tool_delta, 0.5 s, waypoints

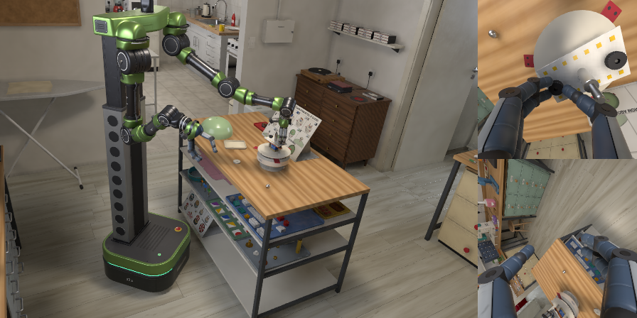R -75 768 1480, 56 78 -29, -75 62 22, 72, tips 0 -45 145, 12 44 147, -12 44 147. L 320 906 1985, 0 100 -7, -2 7 100, 14, tips 0 16 144, 12 -15 146, -12 -15 146. Base. Camera 1093, 4 47 88, 100 -9 0

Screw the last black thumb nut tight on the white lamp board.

R500500500500500500501t500500500i500500500m500500500 L499499500500508608486t500482492i500514495m500514495 B500500500
